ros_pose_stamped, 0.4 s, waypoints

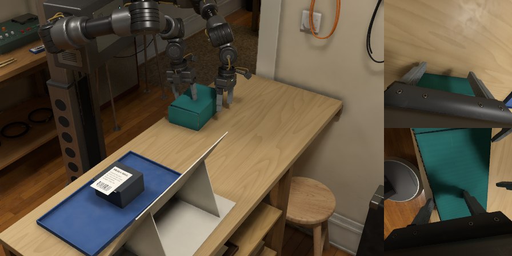R 479 -30 936, 18 -1 -98, 98 -4 18, 72. L 633 11 912, 3 -19 -98, -4 -98 19, 100. Base. Camera 1173 -1489 1879, -34 75 -56, 91 41 -1
right_pose: {position: {x: 0.4789, y: -0.0298, z: 0.9363}, orientation: {x: 0.719, y: 0.689, z: 0.063, w: 0.067}}
right_gripper: {position: 0.0718}
left_pose: {position: {x: 0.6327, y: 0.0109, z: 0.9123}, orientation: {x: 0.995, y: -0.020, z: 0.017, w: 0.097}}
left_gripper: {position: 0.0999}
base: {forward: 0.0000, left: 0.0000, turn_left: 0.000}

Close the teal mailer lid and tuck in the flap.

right_pose: {position: {x: 0.4791, y: -0.0298, z: 0.9304}, orientation: {x: 0.718, y: 0.690, z: 0.062, w: 0.065}}
right_gripper: {position: 0.0716}
left_pose: {position: {x: 0.6330, y: 0.0110, z: 0.9122}, orientation: {x: 0.995, y: -0.020, z: 0.017, w: 0.097}}
base: {forward: -0.0003, left: 0.0000, turn_left: 0.000}
